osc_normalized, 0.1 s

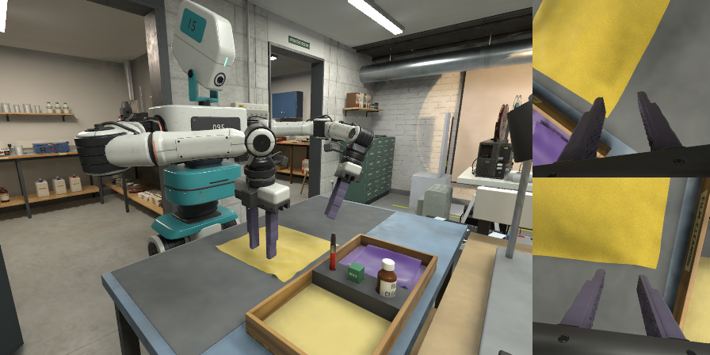R 492 -135 77, -8 11 -99, 100 0 -9, 46. L 498 164 85, -17 -36 -92, -62 77 -19, 46. Base. Camera 892 -532 364, -68 70 -20, 72 70 -1

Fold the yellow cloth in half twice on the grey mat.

[-0.014, 0.005, -0.001, -0.001, -0.013, 0.002, 0.28, -0.017, -0.005, -0.004, 0.018, -0.061, -0.102, 0.28, 0.000, 0.000, 0.000]
